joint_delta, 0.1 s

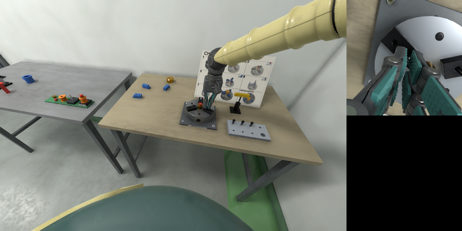R joints 136 -11 53 90 -34 -58 35, 623 291 101, 0 0 -100, -53 85 0, 7. Torso joints 530. Base. Head 44 44. Camera 110 57 522, 52 50 -69, 69 -72 0

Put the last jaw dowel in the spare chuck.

R498501500499503502502515
